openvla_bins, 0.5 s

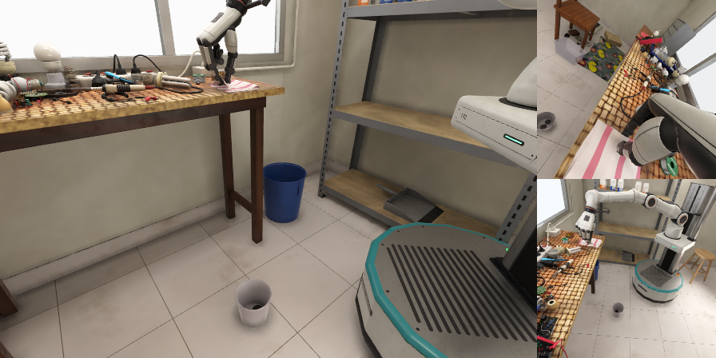R -145 -325 841, 5 80 60, -86 34 -38, 0, tips 21 54 177, 24 80 179, 9 62 94, -14 61 82, -31 58 74. Camera 899, 2 -88 -48

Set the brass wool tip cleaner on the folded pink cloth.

124 119 121 127 125 135 101 128 108 127 128 144 127 127 129 134 128 126 135 128 127 134
